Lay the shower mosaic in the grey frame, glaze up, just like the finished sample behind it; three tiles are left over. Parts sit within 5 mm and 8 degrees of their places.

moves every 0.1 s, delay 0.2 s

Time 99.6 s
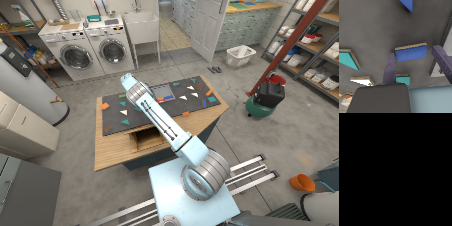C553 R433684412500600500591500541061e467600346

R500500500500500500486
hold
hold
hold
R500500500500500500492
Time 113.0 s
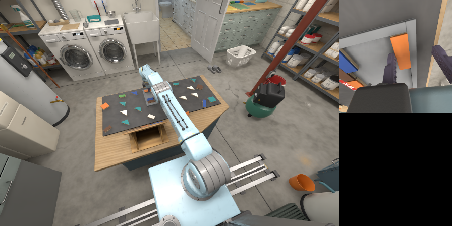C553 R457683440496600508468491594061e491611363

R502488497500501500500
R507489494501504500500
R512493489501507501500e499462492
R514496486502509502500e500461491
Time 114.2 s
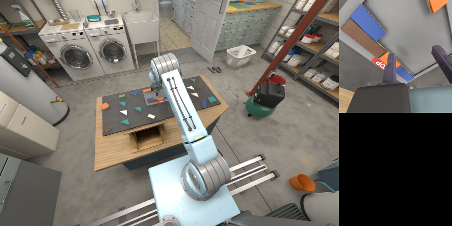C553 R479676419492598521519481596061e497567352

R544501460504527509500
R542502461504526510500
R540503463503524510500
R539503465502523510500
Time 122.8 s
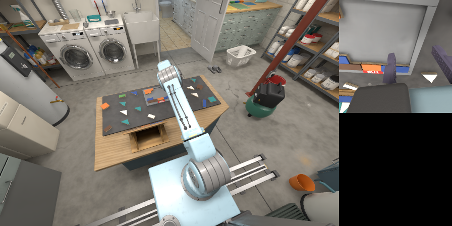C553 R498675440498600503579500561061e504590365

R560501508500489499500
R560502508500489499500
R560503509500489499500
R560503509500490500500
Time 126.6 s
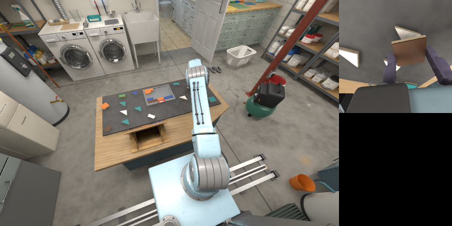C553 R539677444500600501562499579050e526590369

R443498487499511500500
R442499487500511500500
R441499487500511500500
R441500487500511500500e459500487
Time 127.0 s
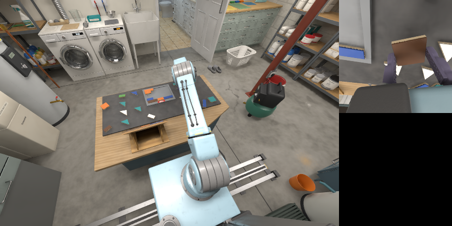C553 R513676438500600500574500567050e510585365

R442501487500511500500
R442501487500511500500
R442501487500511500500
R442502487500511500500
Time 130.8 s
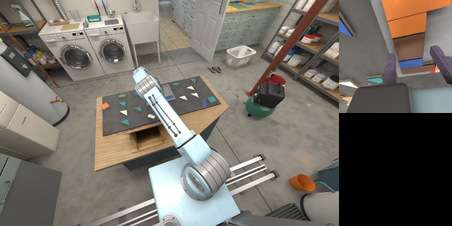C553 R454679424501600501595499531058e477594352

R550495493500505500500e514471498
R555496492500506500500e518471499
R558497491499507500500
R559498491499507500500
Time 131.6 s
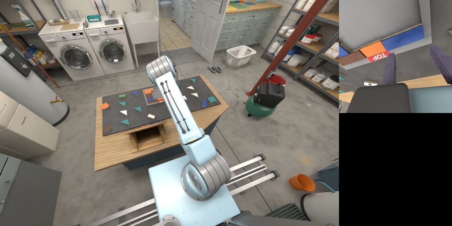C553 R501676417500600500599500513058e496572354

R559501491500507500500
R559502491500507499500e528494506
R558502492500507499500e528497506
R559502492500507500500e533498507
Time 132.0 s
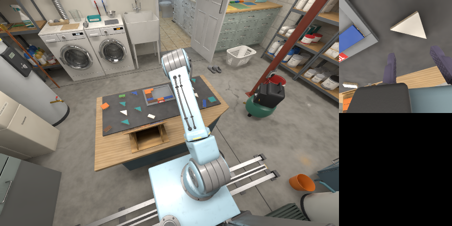C553 R527677414500600500600500502058e509568357

R559502492500507500500
R556503492500507500500
R550504493500507500500
R539503495500505500500
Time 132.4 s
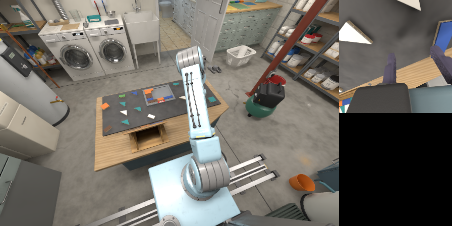C553 R553678410500600500600500491058e525568360

R528502496500503500500
R515501498
hold
hold
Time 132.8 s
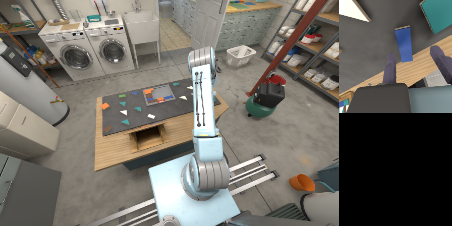C553 R566679408500600500599500486058e533569361

hold
R499506499500500499477
R499512498
R499513498499499500500
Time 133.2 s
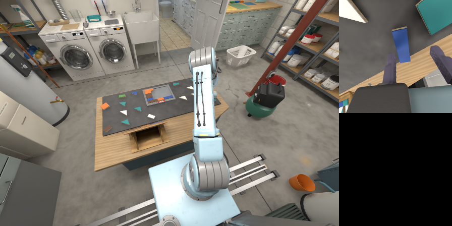C553 R565680408501600500599499486057e533569361

R500511499
hold
hold
R500500500
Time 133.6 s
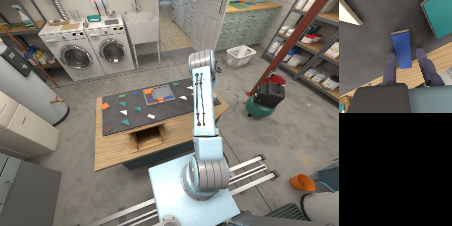C553 R565684408501600499599499487035e534572362

hold
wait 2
R500500500500500500485
hold
hold
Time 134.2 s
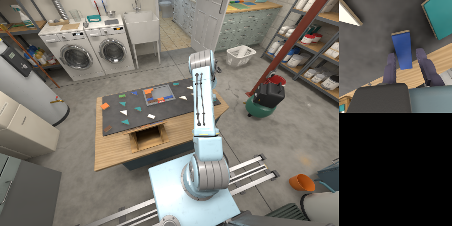C553 R565684408501600500599499487035e534572362

hold
R500495500500500500492
R500487500
R494484503500496500500
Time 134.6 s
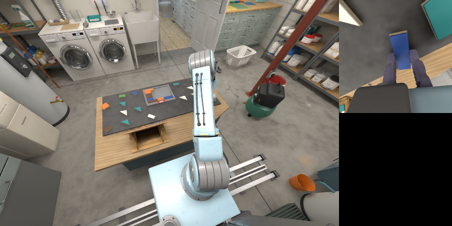C553 R565684408501600499599499487024e533572362

R483488507501489500504
R470493513501481500500
R460494517501474500500
R453494520501470500500
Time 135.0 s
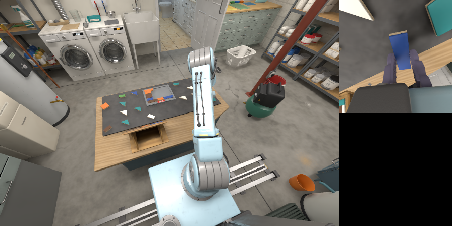C553 R560679410501600500600499498024e530568360

R449495522501467500500
R448497523501466500500
R447498523501466500500e479510502
R447498523502465499500
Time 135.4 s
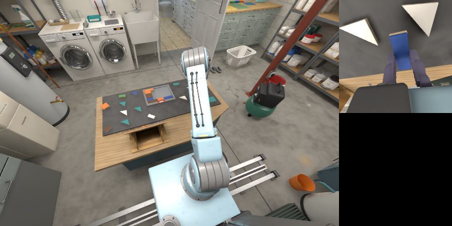C553 R539676419500600502590499544024e523569360

R448499522502466499500
R448500522501466500500
R448501522501466499500
R447501523502466499500
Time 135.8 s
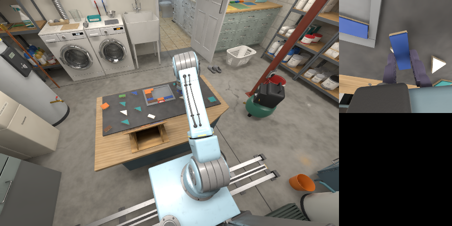C553 R516676429500600503555497583024e514576362

R447502523502466499500
R450503522502467499500
R455503520501470499500
R460502517501474500500
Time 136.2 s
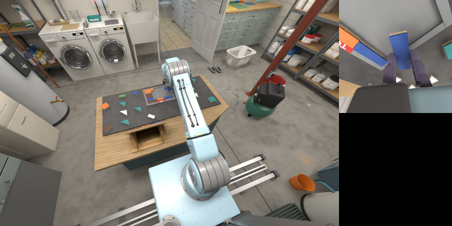C553 R493676439500600505505495600024e507589365

R470503514501481500500
R481502509501488500500
R491501504501494500500
hold
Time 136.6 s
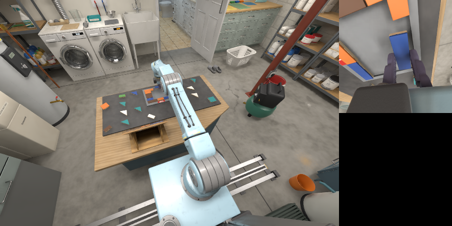C553 R477677446499600506470494595024e502606367

hold
hold
R501503500
R501506500
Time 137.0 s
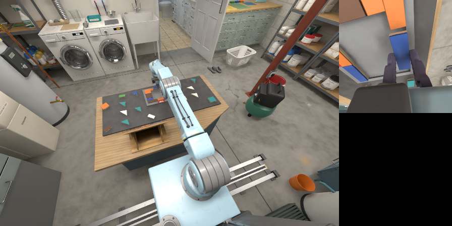C553 R476678446498600507467493594024e501607367

R501511500
R500513500
R498509501
R497504502
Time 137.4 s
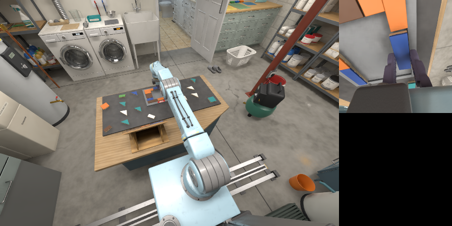C553 R476682446498600507468493594024e501609367

hold
R499500500500500501500
hold
hold
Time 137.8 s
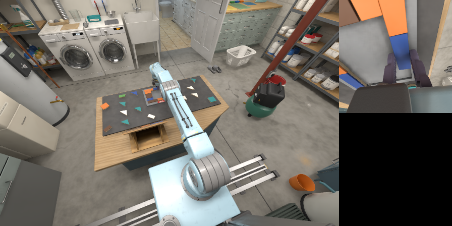C553 R476683446498600507468493594024e501612368

R499500500500500500537
hold
hold
hold
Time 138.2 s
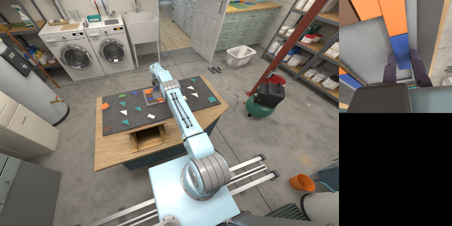C553 R475683446498600507468493594033e501612368

hold
hold
R500500500
R500499499
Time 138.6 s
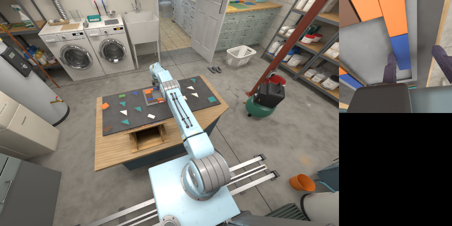C553 R475683446498600506468493594061e501612368

R501498498
R501493498
R502488499500501500500
R504487502501508501500
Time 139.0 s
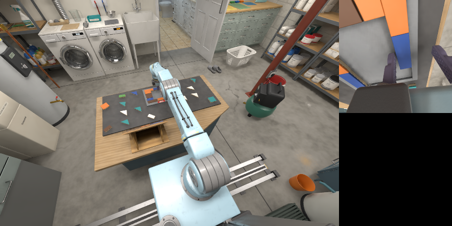C553 R476682446498600507468493594061e501609367

R508490504501516502500
R513493507501525503500
R516494509502531503500
R517496510503534504500
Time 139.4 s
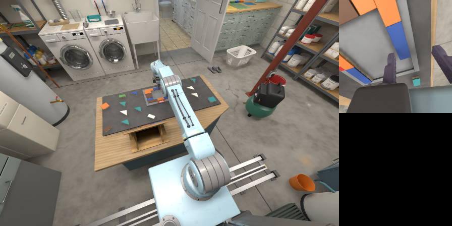C553 R479677448497600509491491599061e503604367

R517497510503536505500
R519498511502537506500
R519499511502537507500
R518501511502537507500
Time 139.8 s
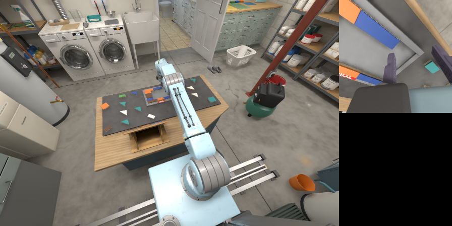C553 R487675452496599515544489589061e506602368

R518502510502536507500
R517503510502534507500
R516503510501531507500
R512503507501524506500
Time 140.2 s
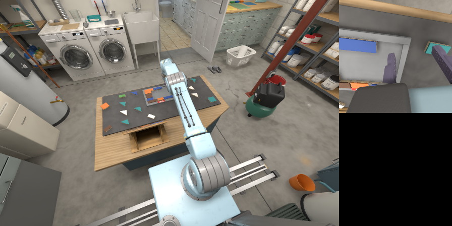C553 R495676457494598520585494552061e509602369

R509504505501517504500
R504502502500509502500
R501501501
hold
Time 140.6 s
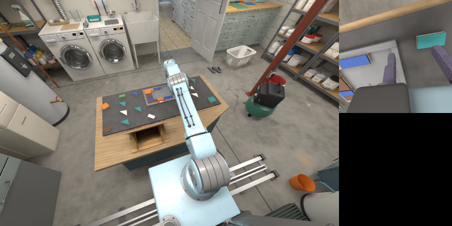C553 R499678459494597523596500527061e511604370

hold
hold
B500492500
B500479500
B500471500
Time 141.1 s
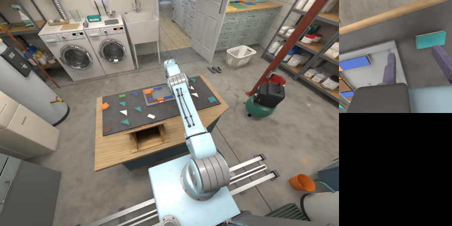C553 R499677459494597523596500527061e512604370

B500474500
hold
hold
hold
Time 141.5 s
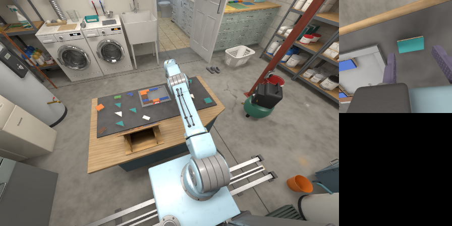C553 R498678459494597523596500527061e511604370

hold
hold
hold
R500507500
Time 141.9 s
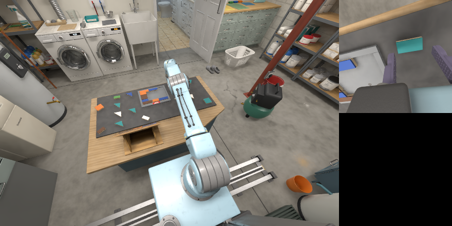C553 R499677459494597523596500527061e511604370

R499514501
R499515502
R499512502
R500507501
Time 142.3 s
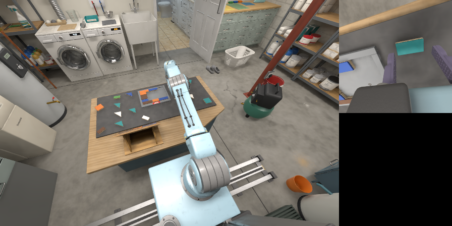C553 R498681459494597523596500527061e512608370

hold
hold
hold
R500500500501500500486
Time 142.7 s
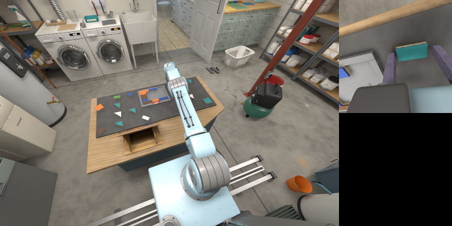C553 R498684460494597523596500527061e512610371

hold
hold
R500500500499500500492
hold
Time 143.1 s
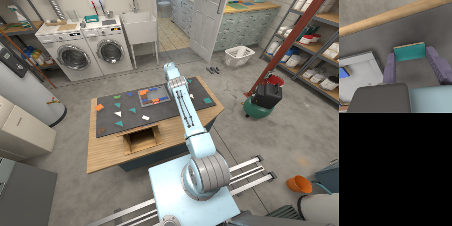C553 R498684460494597523596500527050e511609370

R500500500500500500500
R500499500500500500504
R501492498
R500485496
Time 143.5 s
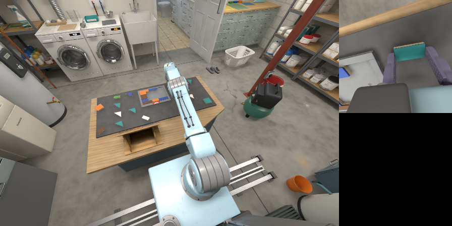C553 R498683460494597523596500527050e512610370

R492484494
R482490492500499500500
R472494488500498500500
R467494485500498500500
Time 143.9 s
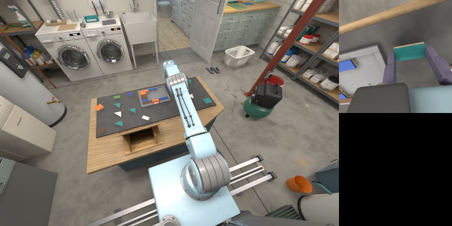C553 R495678457494597523596500528050e509602369

R464496485500497500500
R466498486500497500500
R473500489
R481500492500499500500
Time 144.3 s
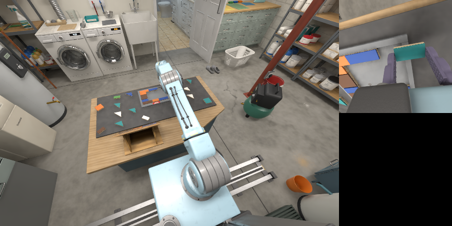C553 R480676451493597523595500531050e500596365

R490501496
hold
R500500500
hold
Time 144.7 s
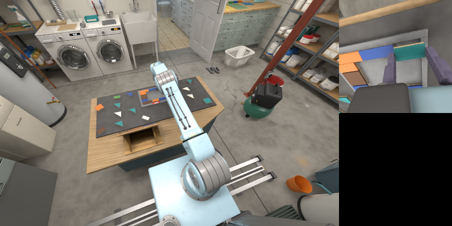C553 R475677449492597523595500532050e497596363

hold
R500503500
R499507499500499500500
R499509499
R500509500
R501506501
